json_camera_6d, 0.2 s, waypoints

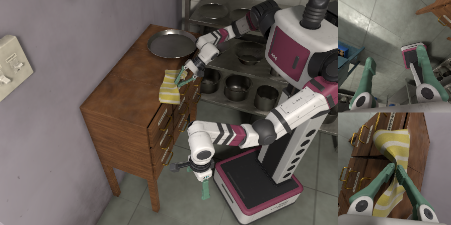R 44 -143 1351, -71 66 24, -71 -64 -31, 2. L 101 241 970, 3 67 74, -38 -68 63, 100. Camera 1818, -3 -67 -74
{"right": {"position": [0.044, -0.143, 1.351], "rotation": [0.050, 0.392, -0.919, -0.706, -0.637, -0.310], "gripper": 0.002}, "left": {"position": [0.101, 0.241, 0.970], "rotation": [-0.923, 0.302, -0.238, -0.383, -0.676, 0.629], "gripper": 0.100}}

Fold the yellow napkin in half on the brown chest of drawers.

{"right": {"position": [0.043, -0.145, 1.348], "rotation": [0.049, 0.392, -0.919, -0.707, -0.637, -0.309], "gripper": 0.000}, "left": {"position": [0.100, 0.241, 0.970], "rotation": [-0.923, 0.302, -0.238, -0.383, -0.676, 0.629], "gripper": 0.100}}
